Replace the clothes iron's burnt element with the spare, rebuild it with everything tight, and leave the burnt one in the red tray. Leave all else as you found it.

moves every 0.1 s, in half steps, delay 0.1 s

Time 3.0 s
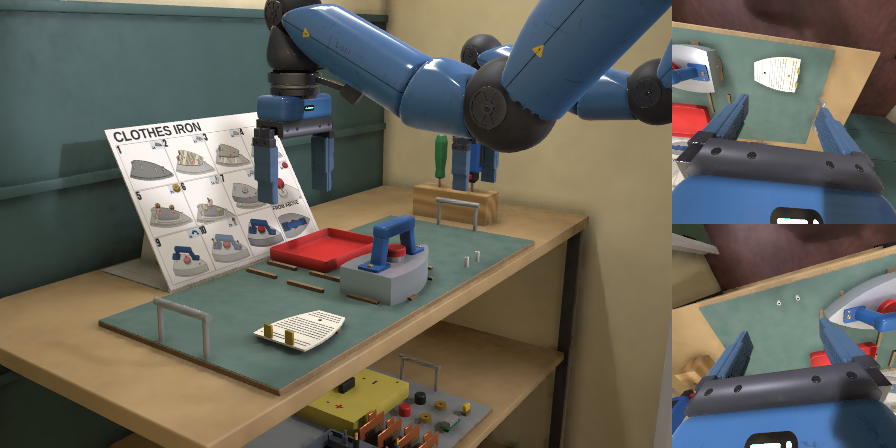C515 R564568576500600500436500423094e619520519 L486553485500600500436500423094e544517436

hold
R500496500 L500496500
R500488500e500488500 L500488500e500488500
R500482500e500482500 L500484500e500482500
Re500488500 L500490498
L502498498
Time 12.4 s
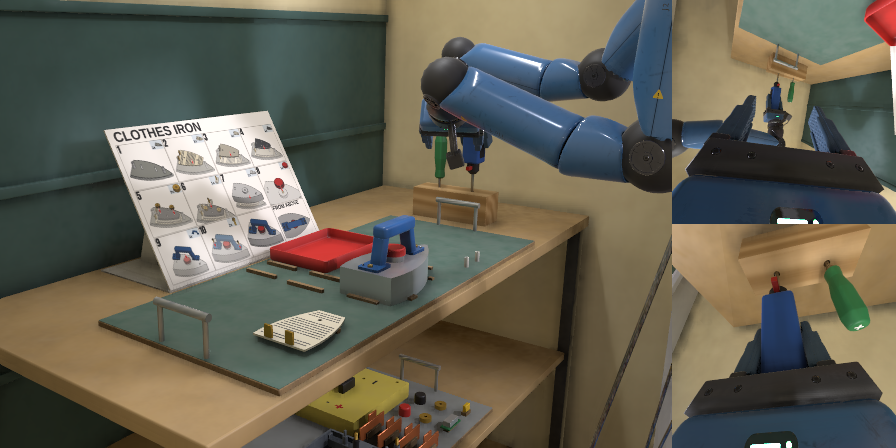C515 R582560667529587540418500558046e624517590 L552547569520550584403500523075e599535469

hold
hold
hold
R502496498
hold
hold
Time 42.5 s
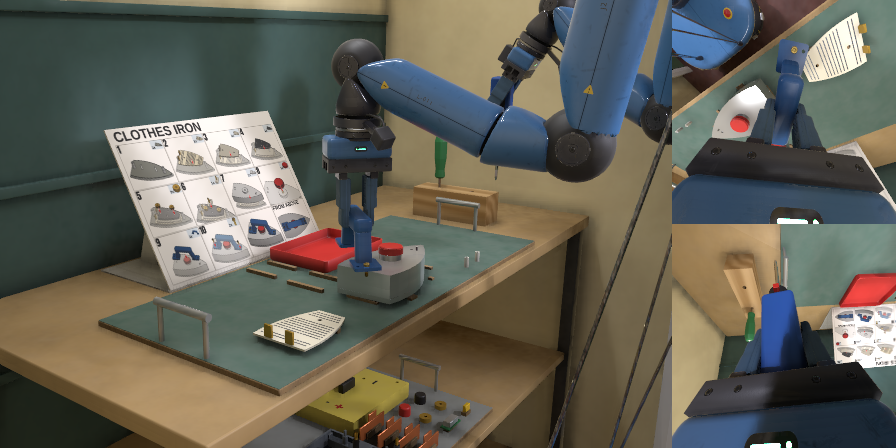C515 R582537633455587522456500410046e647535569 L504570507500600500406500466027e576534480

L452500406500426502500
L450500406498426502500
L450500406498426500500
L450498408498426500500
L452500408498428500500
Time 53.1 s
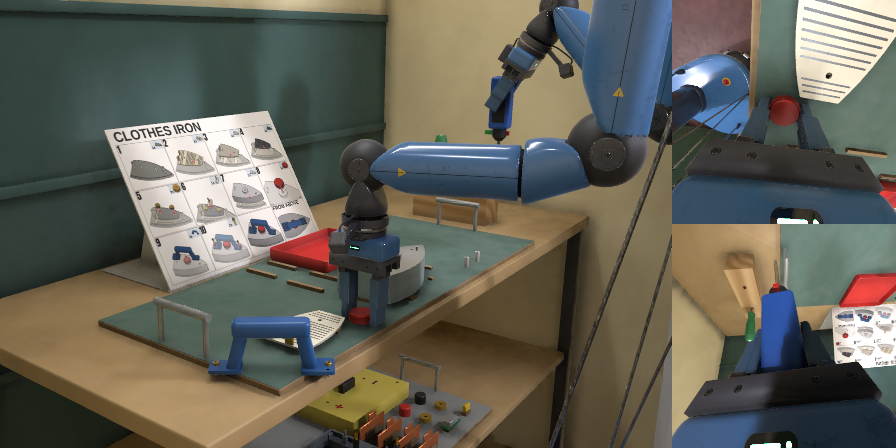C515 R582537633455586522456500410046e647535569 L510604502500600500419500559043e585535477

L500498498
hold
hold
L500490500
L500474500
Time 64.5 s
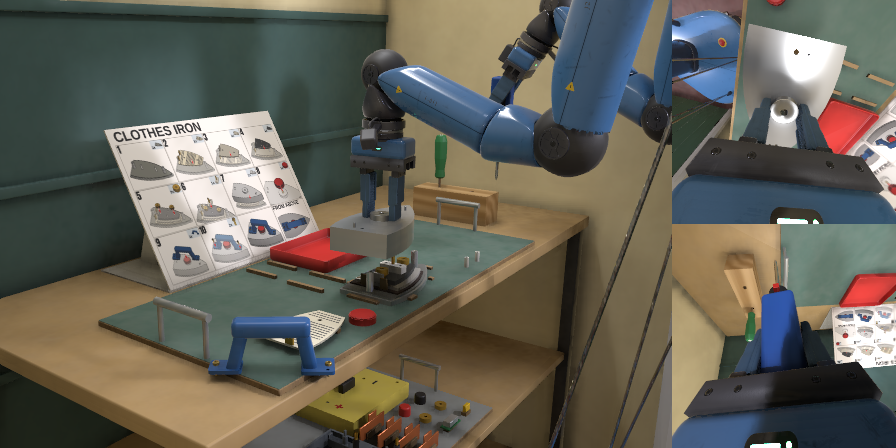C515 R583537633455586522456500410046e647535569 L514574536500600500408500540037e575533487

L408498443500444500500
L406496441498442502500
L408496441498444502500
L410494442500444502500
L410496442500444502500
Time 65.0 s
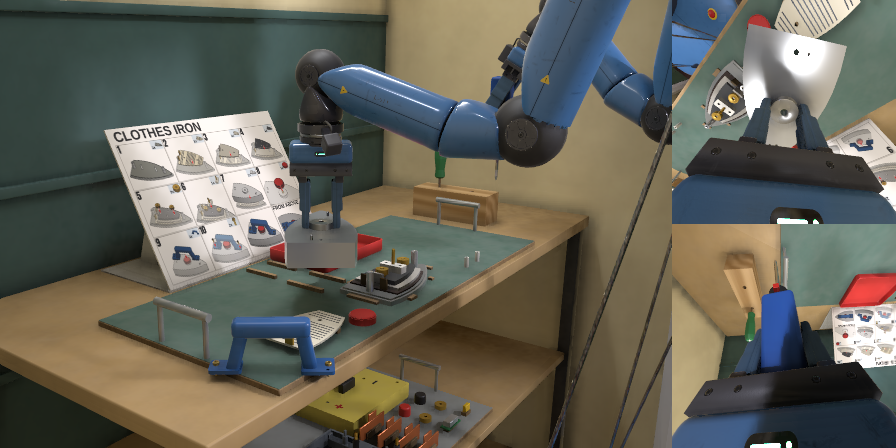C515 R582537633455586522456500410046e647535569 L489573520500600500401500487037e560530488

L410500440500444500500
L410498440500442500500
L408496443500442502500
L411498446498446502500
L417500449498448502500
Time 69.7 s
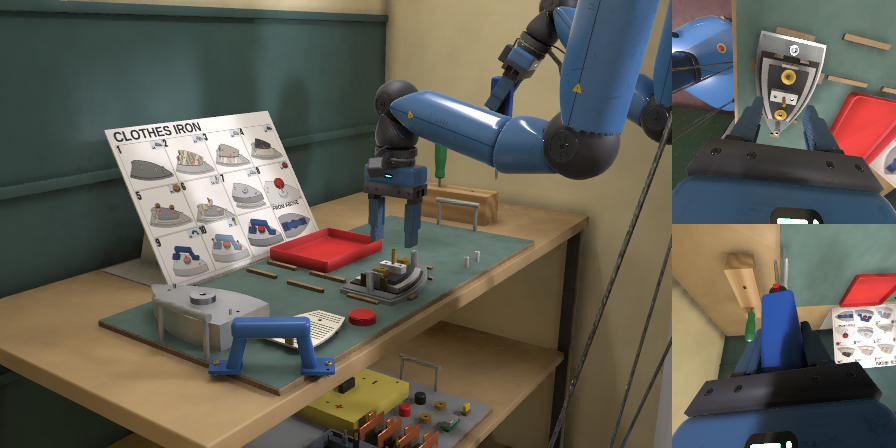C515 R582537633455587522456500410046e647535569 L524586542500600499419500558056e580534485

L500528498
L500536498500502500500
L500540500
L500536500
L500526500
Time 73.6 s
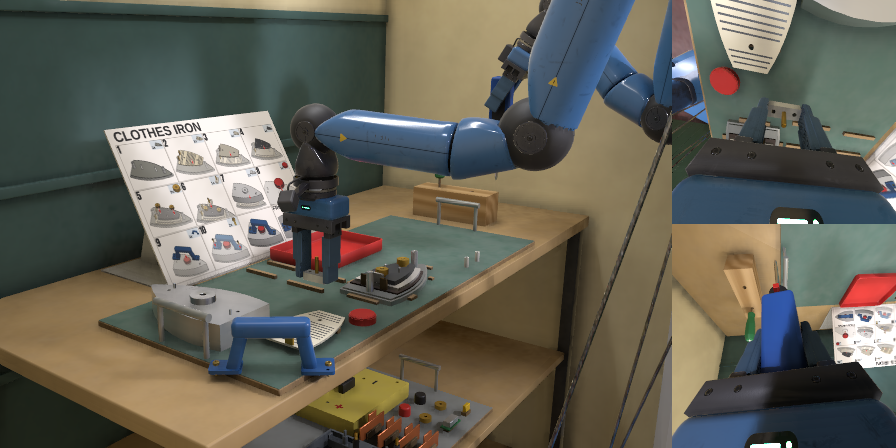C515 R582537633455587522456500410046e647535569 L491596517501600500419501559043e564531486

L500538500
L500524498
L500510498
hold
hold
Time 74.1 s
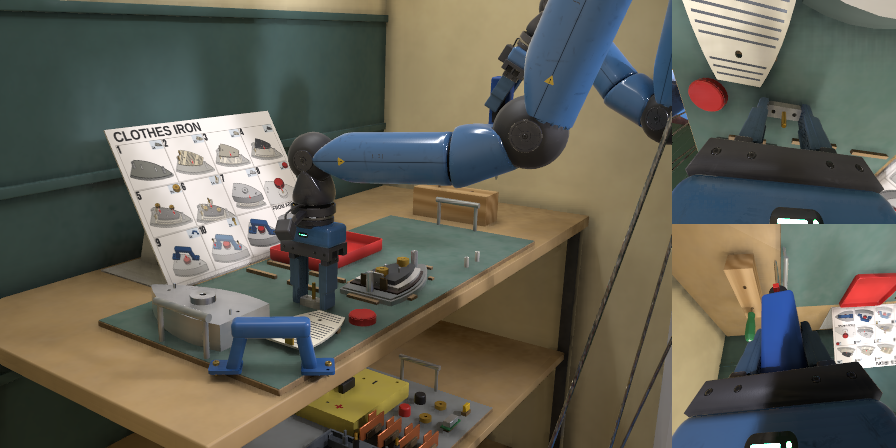C515 R583537633455586522456500410046e647535569 L491604517500600500419500559043e564531486

L502502500500502500515
L502502500500502500513
hold
hold
hold
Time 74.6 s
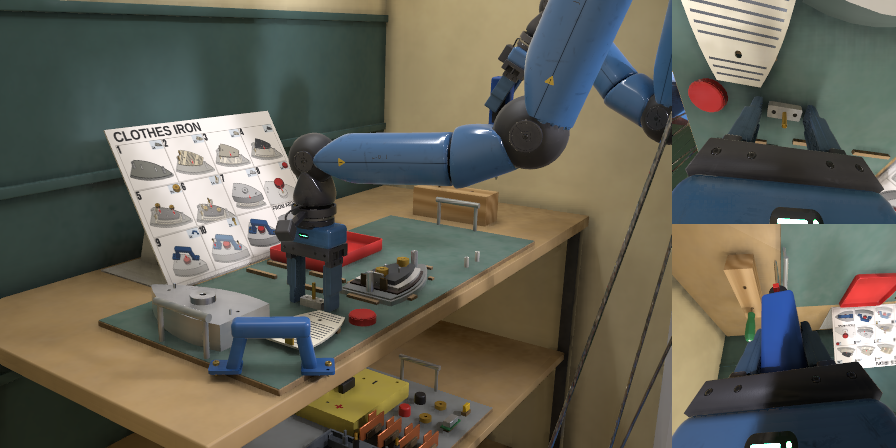C515 R582537633455587522456500410046e647535569 L491604517500600500420500559056e564531486

hold
L500490498
L498476498
L498460498
L500444498
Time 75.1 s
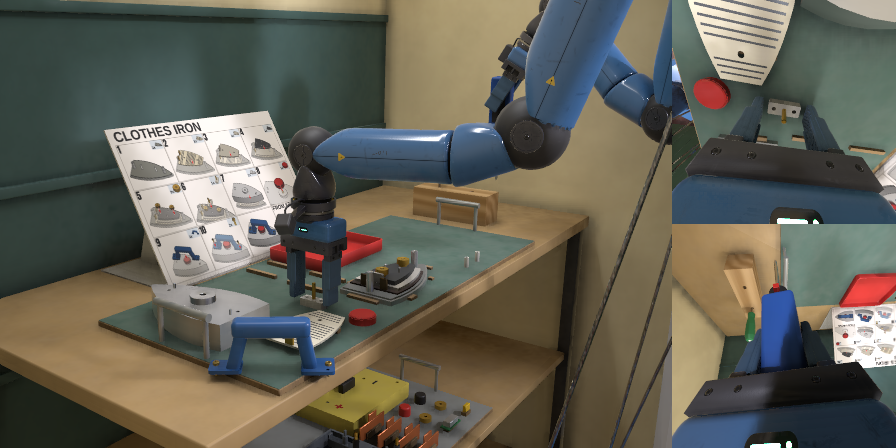C515 R582537633455586522456500410046e647535569 L491599516500600500420500560056e564531486

L508446505500500500474
L518460516
L537476532
L555492548500498500500
L570502558
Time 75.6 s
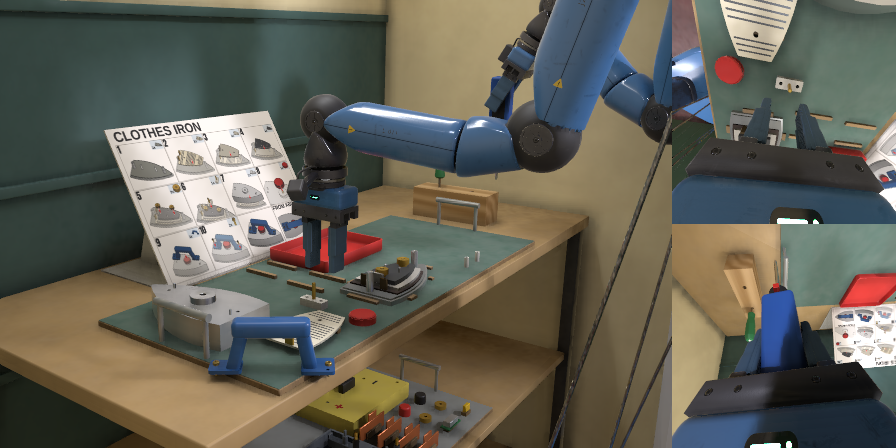C515 R582537633455587522456500410046e647535569 L498590523500600500419500559030e570532486

L579502565
L583502566
L581502565
L574502561
L564506553
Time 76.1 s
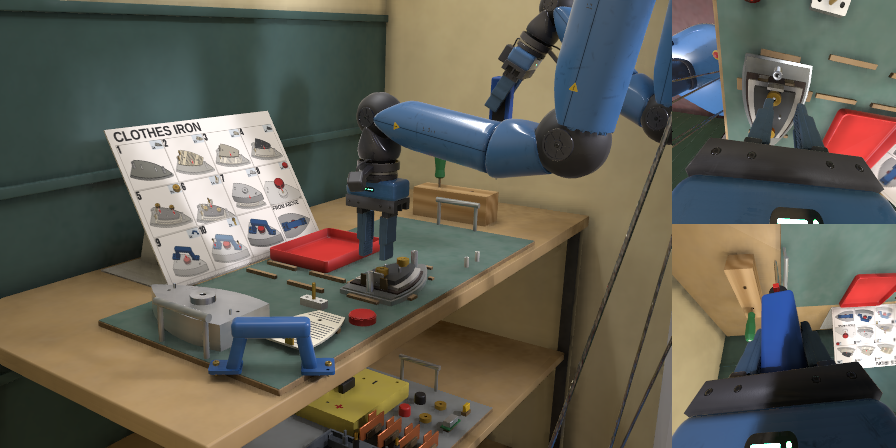C515 R583537633455586522456500410046e647535569 L520591541499600499419500559030e578534486

L551506544
L535502530
L520500516
hold
L502500500
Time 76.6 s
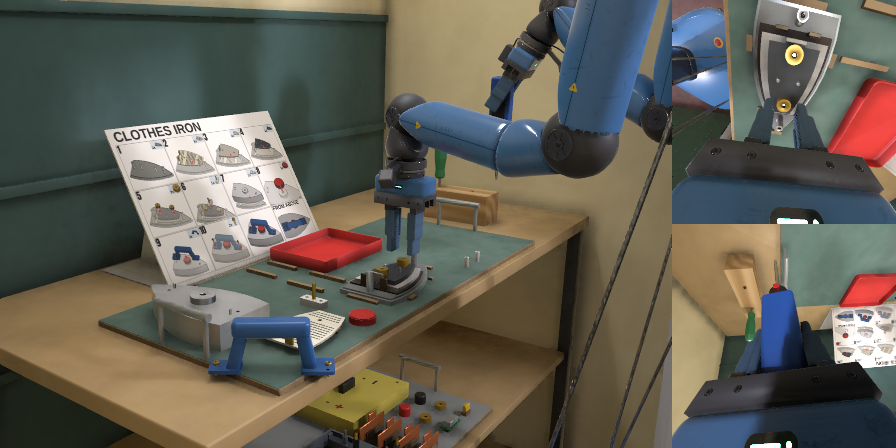C515 R582537633455586522456500410046e647535569 L529591548500600499419500559030e580534486

hold
hold
L500510500
L500518500
L500520500
L502516500
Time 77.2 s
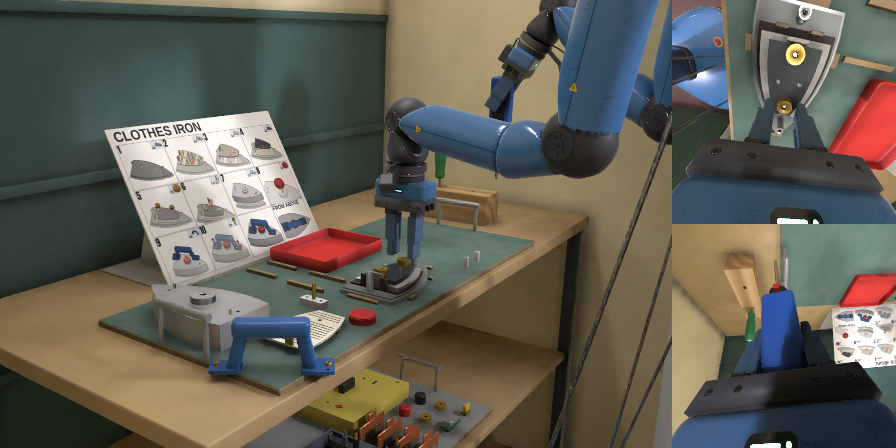C515 R582537633455586522456500410046e647535569 L529594548500600500419500559030e580534486

L502508500
L500502500
hold
L500498500500498500470
hold
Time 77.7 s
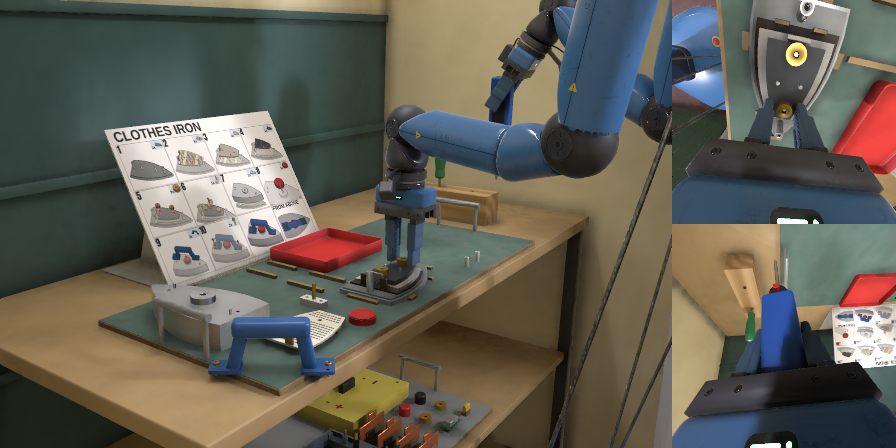C515 R582537633455586522456500410046e647535569 L529596548500600500419500558030e580534486

hold
hold
hold
hold
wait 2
L500500500500458500500
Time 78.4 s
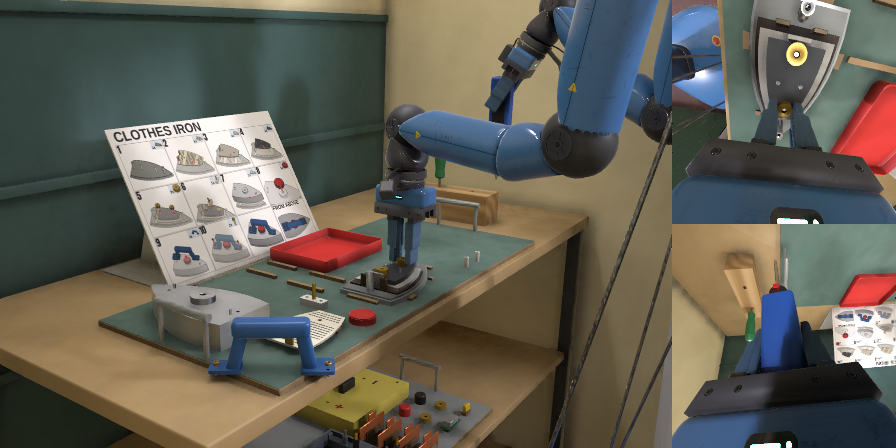C515 R582537633455586522456500410046e647535569 L529596548500600500419500558021e580534487

L500500500500414500500
L502500500500400500500
L502500500500398500500
L502500500500398500500
L502500500500398500500
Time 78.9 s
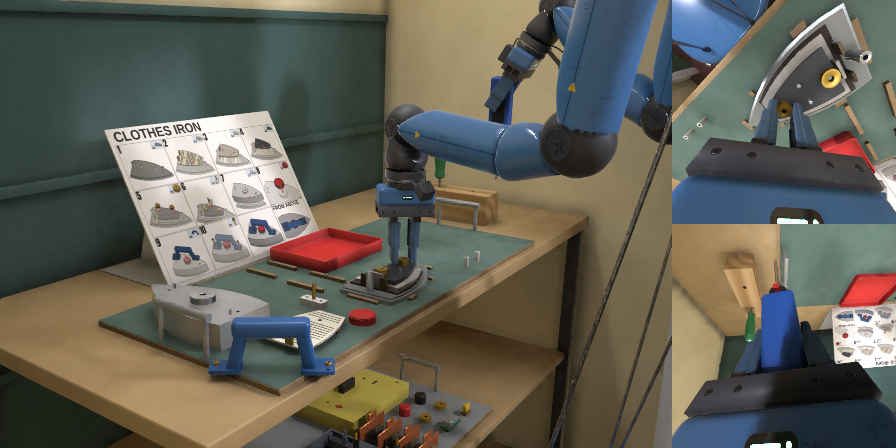C515 R582537633455587522456500410046e647535569 L529596548500600500402500481021e580534487

L502500500500398500500
L504500500500398500500
L504500500500400500500
L504500500500400500500
L504500500500398500500
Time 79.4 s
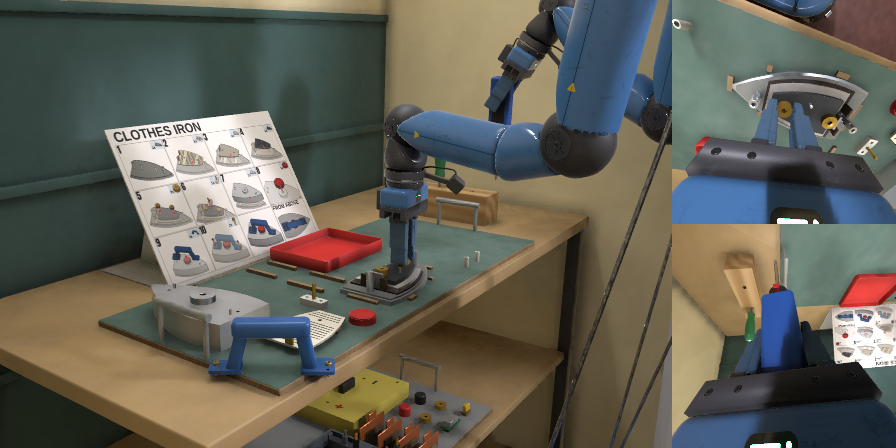C515 R582537633455587522456500410046e647535569 L529596548500600500469500405021e580534487

L504500500500398500500
L504500500500398500500
L504500500500398500500
L504500502500400500500
L504500502500400500500
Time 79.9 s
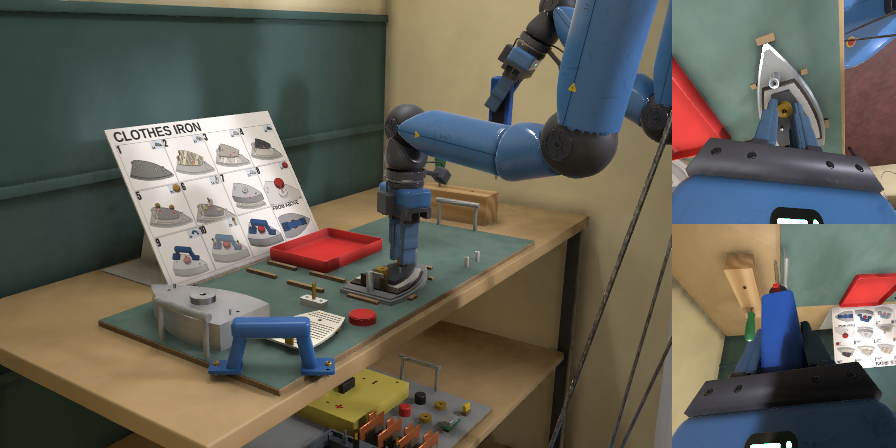C515 R582537633455587522456500410046e647535569 L529596548500600500561500421021e580534487

L504500502500398500500
L504500502502398500500
L504500502502398500500
L504500502502398500500
L502500502502400500500
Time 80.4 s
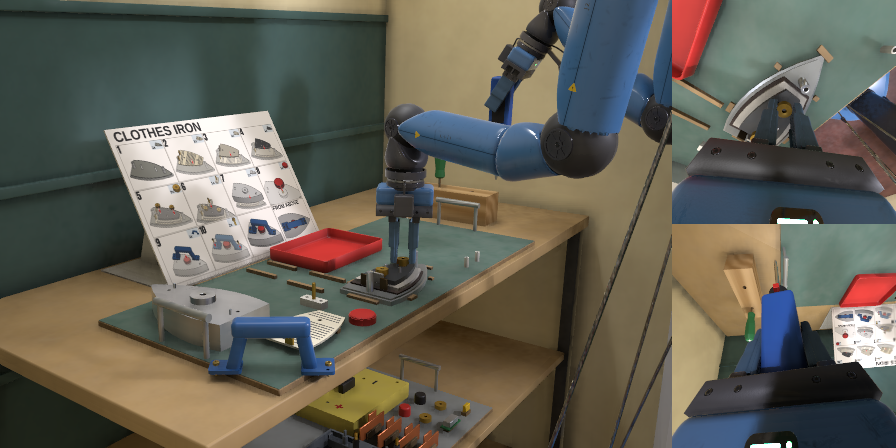C515 R582537633455587522456500410046e647535569 L529596548500600500600500506021e580534486

L502500502500406500514
L502500502500442500507
L502500502502480500500
hold
hold
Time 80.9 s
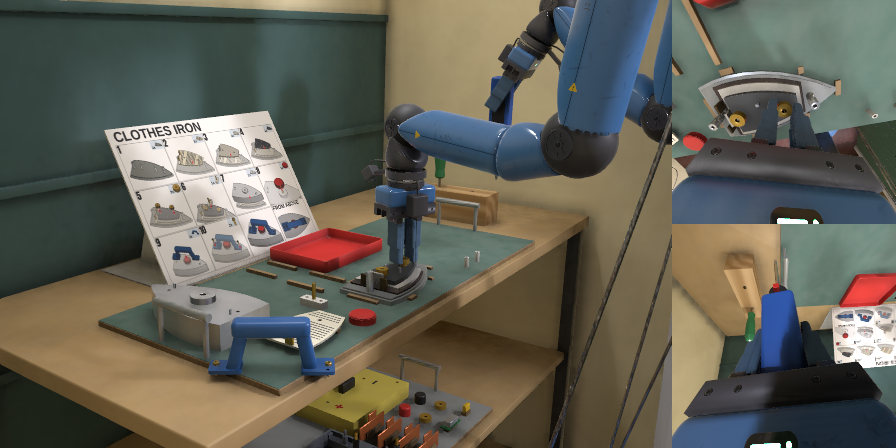C515 R582537633455587522456500410046e647535569 L529596548500600500587500550028e580534486

hold
L500500500500508500500
L500500498500548500500
L500500498500590500500
L500500500500608500500
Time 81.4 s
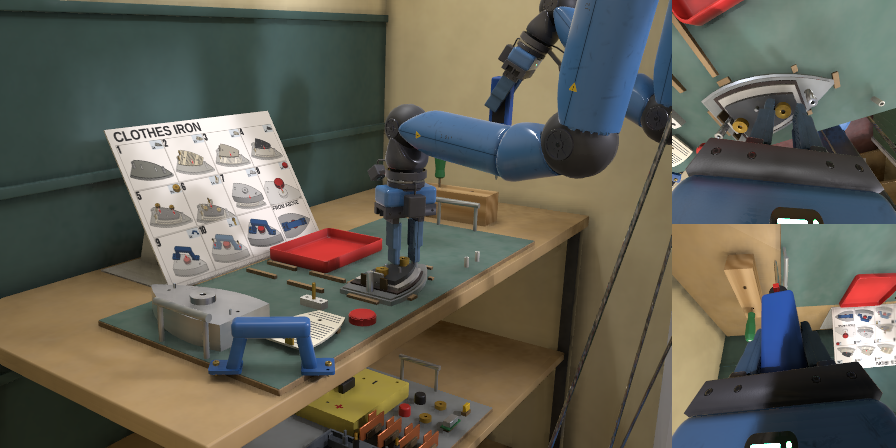C515 R582537633455586522456500410046e647535569 L529596548500600500599500516028e580534486

L500498500500610500500
L502498500500610500500
L502500500500610500500
L500500500500610500500
L498500500500612500500
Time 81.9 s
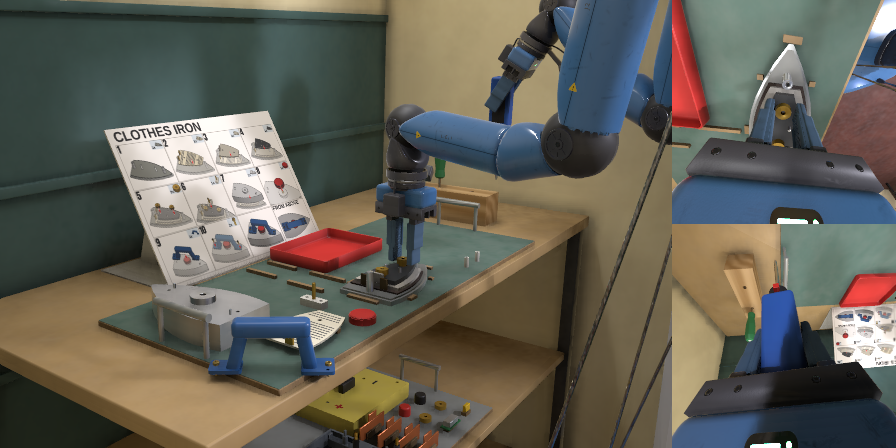C515 R582537633455586522456500410046e647535569 L529596548500600500563500422028e580534486

L498500500500612500500
L500500500500610500500
L500500498500610500500
L500498498500612500500
L500498500500612500500
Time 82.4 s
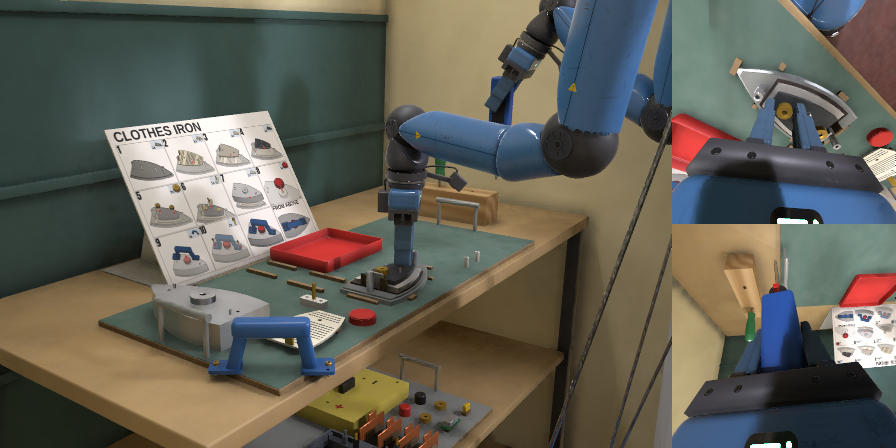C515 R582537633455586522456500410046e647535569 L529596548500600500462500407028e580534486

L500500500500610500500
L500500500500610500500
L500498498500610500500
L500498500500612500500
L500500500500612500500
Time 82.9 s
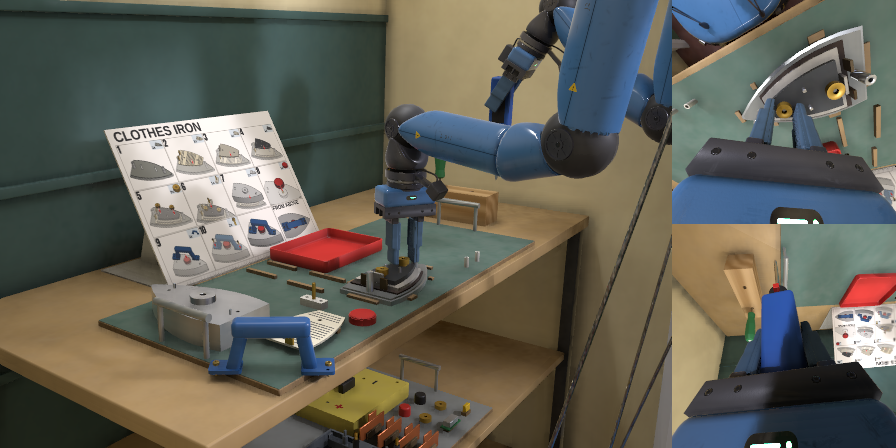C515 R582537633455586522456500410046e647535569 L529596548500600500401500488028e580534486

L500500500500610500500
L500500498500610500500
L502498498500610500500
L502498500500612500500
L500500500500612500500
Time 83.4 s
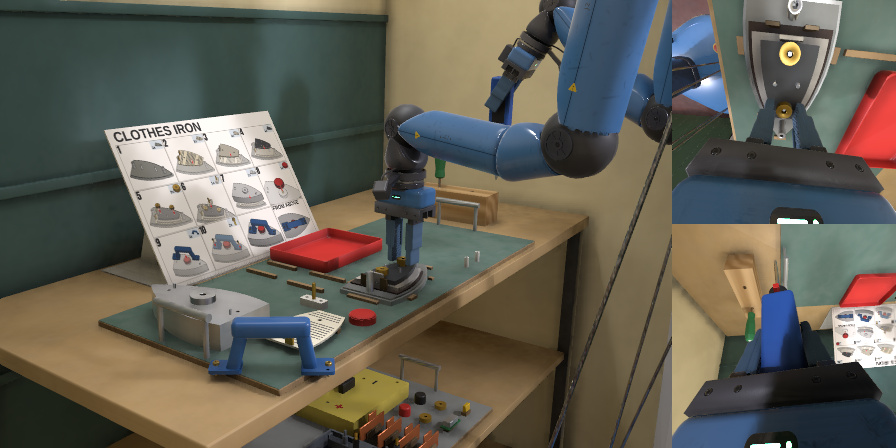C515 R582537633455586522456500410046e647535569 L529596548500600500441500581028e580534487

L500500500500610500500
L500498498500610500500
L500498500502612500472
L500500500502612500500
L500500500500602500500
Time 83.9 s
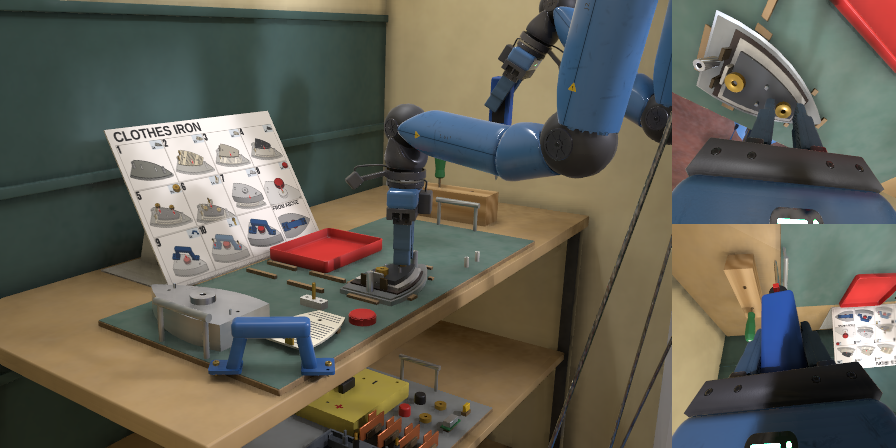C515 R582537633455586522456500410046e647535569 L529596548500600500542500591028e580534487

L502500500500564500500
L502498502
hold
L502498500500500500500
hold
hold
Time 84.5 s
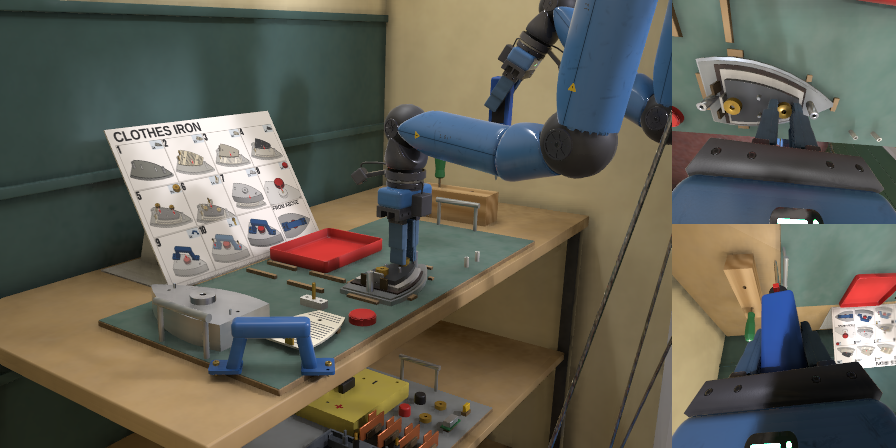C515 R582537633455587522456500410046e647535569 L529596548500600500566500575019e580534487

L502498502500452500500
L502498502500404500500
L502498502500388500500
L502498502500388500500
L502498500500388500500
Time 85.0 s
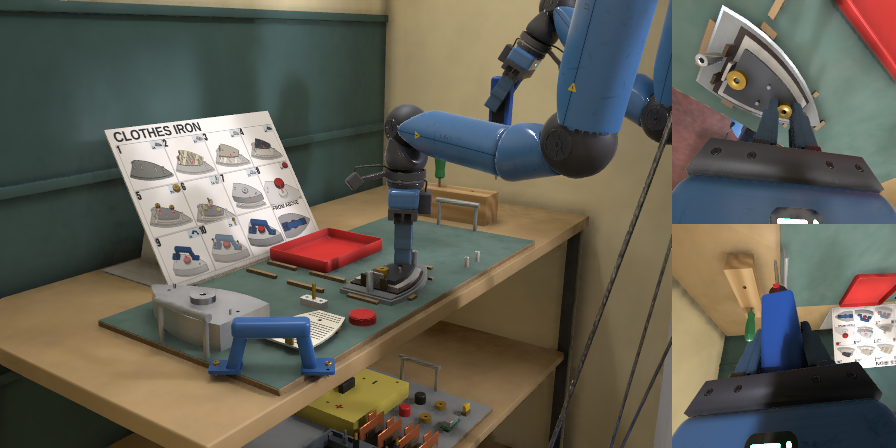C515 R582537633455586522456500410046e647535569 L529596548500600500495500600019e580534487

L502498500500386500500
L502498500500386500500
L502498500500388500500
L502498502500388500500
L502498502500388500500
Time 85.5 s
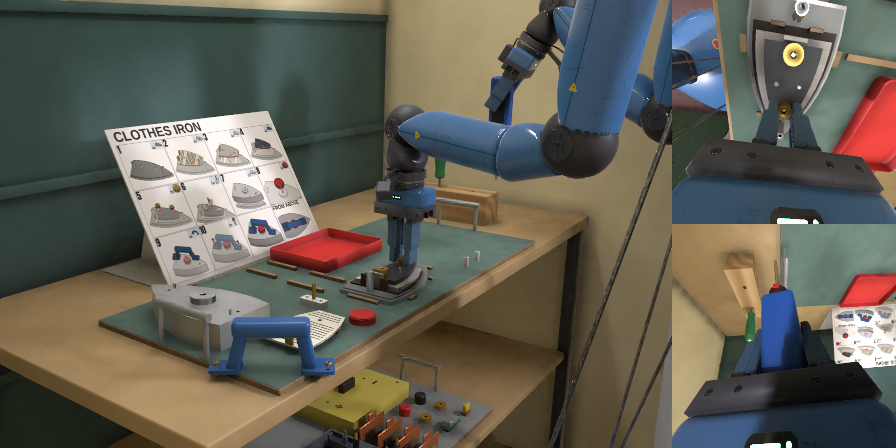C515 R582537633455587522456500410046e647535569 L529596548500600500410500544019e580534486

L502498500500388500500
L500498500500388500500
L502498500500388500500
L502498500500390500500
L502498500500390500500
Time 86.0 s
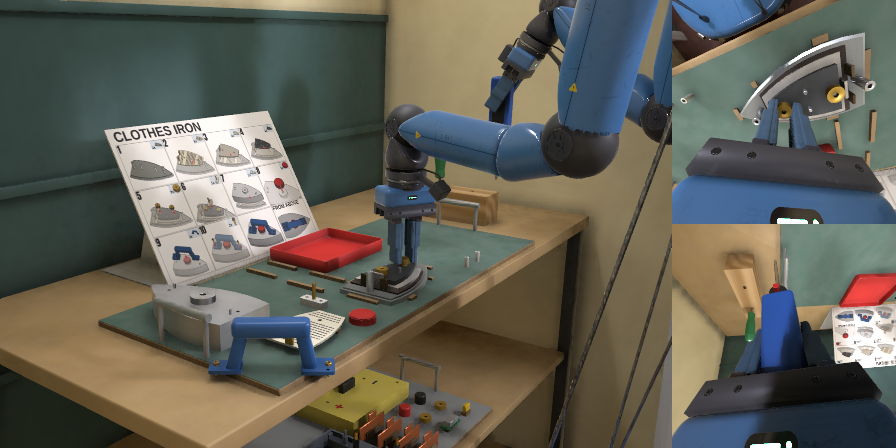C515 R582537633455587522456500410046e647535569 L529596548500600500418500443019e580534486

L502498500500390500500
L502498502500388500500
L502498502500388500500
L502498502500390500500
L502498500500390500500
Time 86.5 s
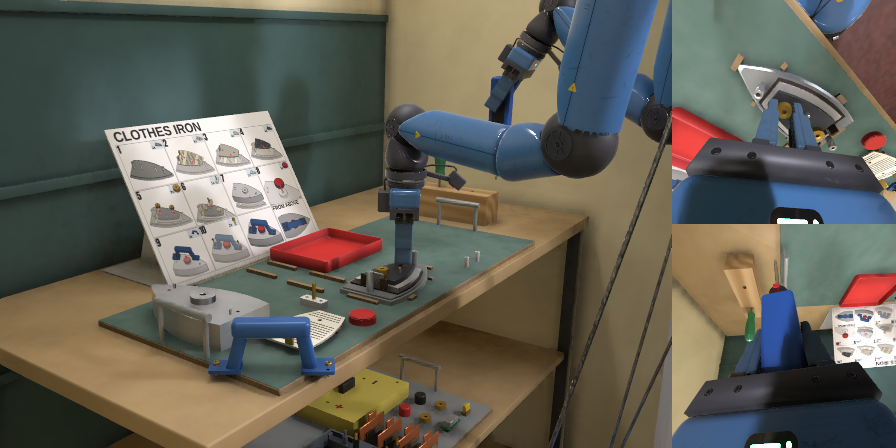C515 R582537633455587522456500410046e647535569 L529596548500600500510500401019e580534487

L502498502500388500500
L502498502500388500500
L502498502500390500500
L502498500500390500500
L502498502500388500500
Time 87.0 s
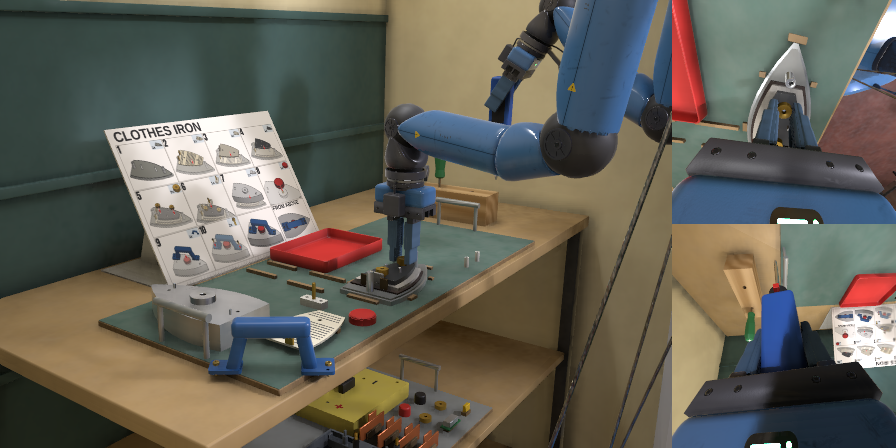C515 R582537633455587522456500410046e647535569 L529596548500600500587500451019e580534487

L502498502500388500500
L502500502502390500500
L502500502502398500515
L502500502500436500508
L502500502500478500500
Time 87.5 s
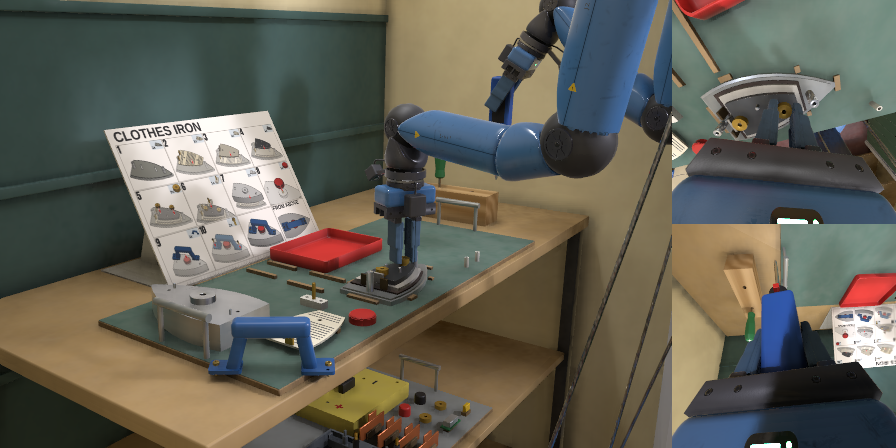C515 R582537633455586522456500410046e647535569 L529596548500600500588500548019e580534487

hold
hold
hold
L500498498500508500500
L500498498500546500500
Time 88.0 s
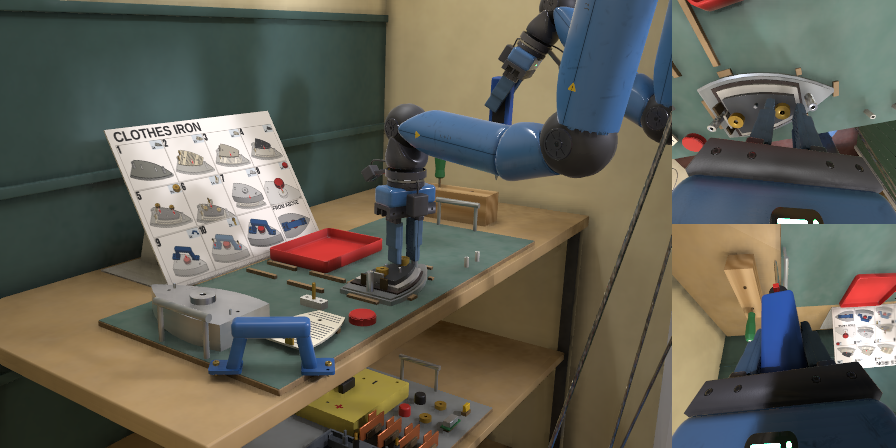C515 R583537633455586522456500410046e648535569 L529596549500600500588500547027e580534487

L500500498500588500500
L500500500500608500500
L500500500500612500500
L500500500500612500500
L500498498500610500500
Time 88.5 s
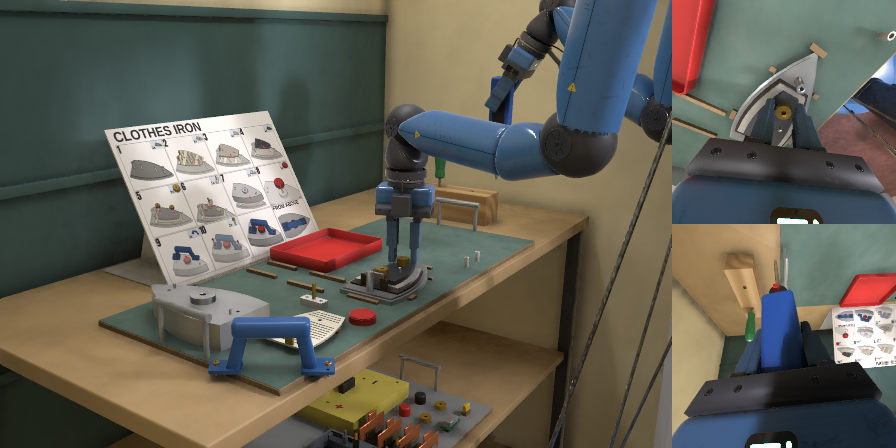C515 R582537633455586522456500410046e647535569 L529596548500600500589500454027e580534487

L500498498500610500500
L500498500500610500500
L500500500500612500500
L500500500500612500500
L500498498500610498500
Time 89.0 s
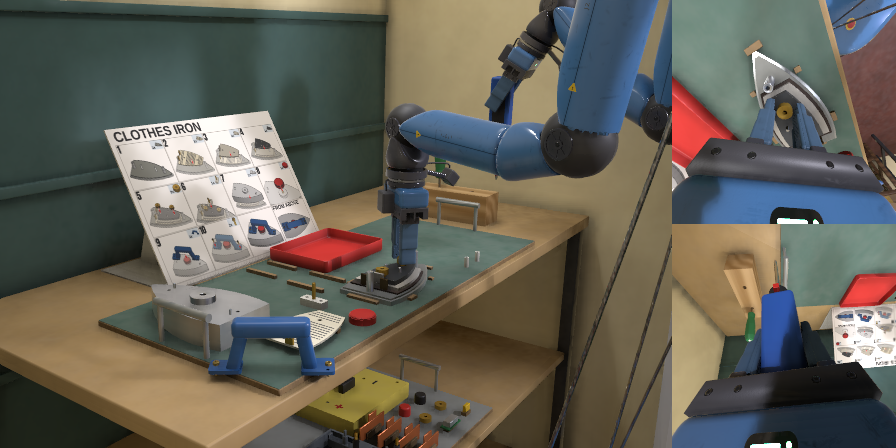C515 R582537633455586522456500410046e647535569 L529596548500600500503500400027e580534487

L500498498500610498500
L500498500500610500500
L502500500500612500500
L500500500500612500500
L500500498500610500500
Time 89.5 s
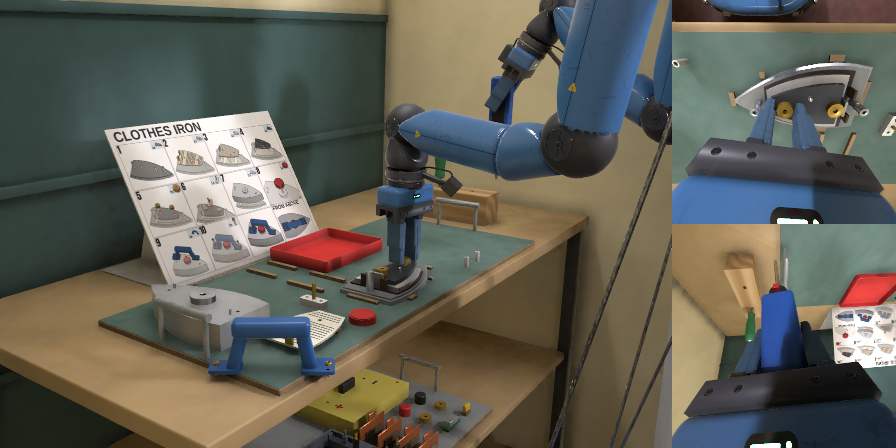C515 R582537633455586522456500410046e647535569 L529596548500600500414500448027e580534487

L500498498500610500500
L500498500500612500500
L500500500500612500500
L500500498500610500500
L500500498500610500500
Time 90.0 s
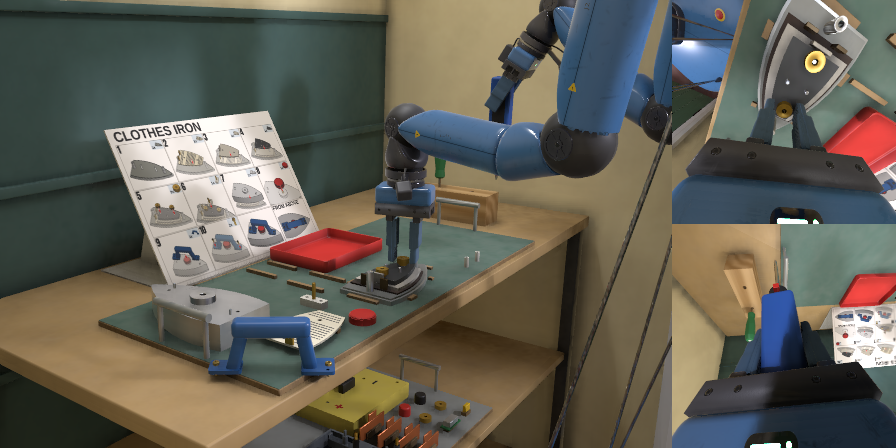C515 R582537633455586522456500410046e647535569 L529596548500600500413500549027e580534487

L500500500500610500500
L500500500502612500500
L502498500502612500500
L502498500500610500500
L500500500500610500473
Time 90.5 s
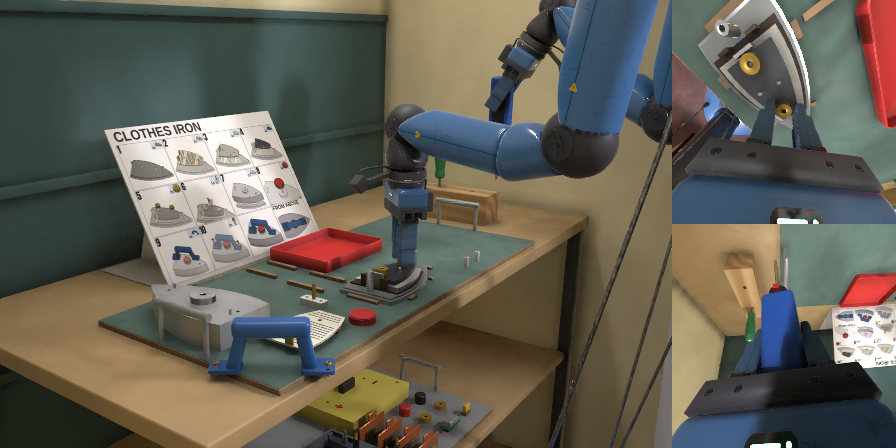C515 R582537633455586522456500410046e647535569 L529596548500600500501500600027e580534486

L500500498500610500500
L500500498500604500500
L500500498500564500500
L500498500500522500500
hold
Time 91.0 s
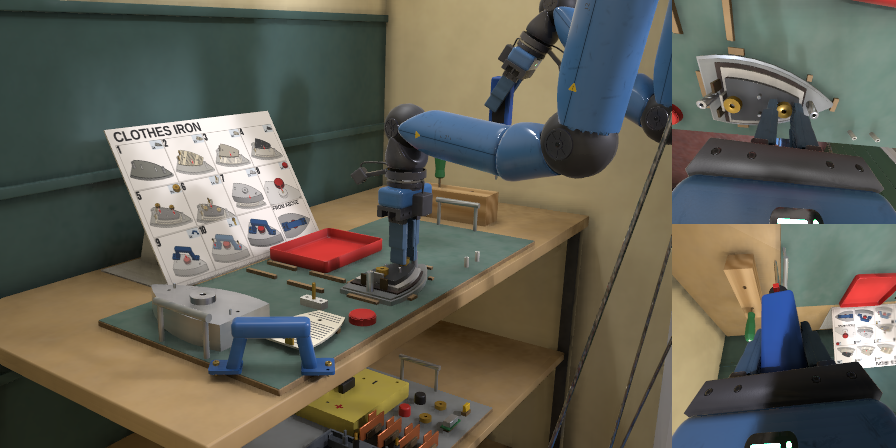C515 R582537633455586522456500410046e647535569 L529596548500600500566500575021e580534487

hold
hold
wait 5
L500496500502452500500
L500496502502406500500
L500496500500392500500
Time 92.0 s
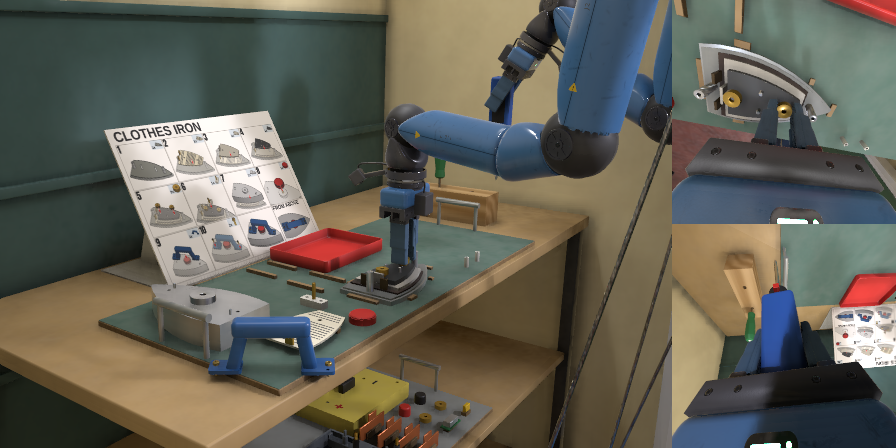C515 R582537633455587522456500410046e647535569 L529596548500600500536500593021e580534486

L500496500500390500500
L500496500500388500500
L500496500500388500500
L500496500500388500500
L500496500500390500500
